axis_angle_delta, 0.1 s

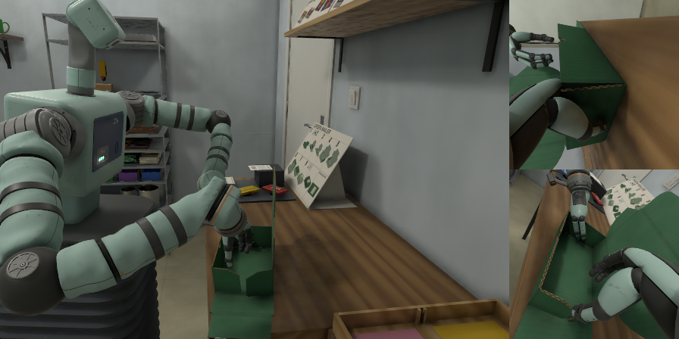R 455 -217 894, 0 10 -99, 41 91 9, 48, tips 13 9 105, 18 69 106, 4 70 105. L 474 -7 823, 65 -1 -76, -8 99 -9, 5, tips 11 -32 103, 18 -49 105, 4 -51 105. Camera 490 -896 1276, 0 96 -27, 100 1 2

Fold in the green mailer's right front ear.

right position: -0.2 -0.4 -0.2; rotation: -0.33 -0.41 0.85 7.7; gripper: 4.8; thumb: 0.0 0.0 0.0; index: 0.0 0.0 0.0; middle: 0.0 0.1 0.1
left position: 0.1 0.1 -0.5; rotation: 0.07 -1.00 0.00 1.2; gripper: 0.0; thumb: 0.1 -1.0 -0.4; index: 0.0 0.6 -0.2; middle: 0.0 0.4 -0.2
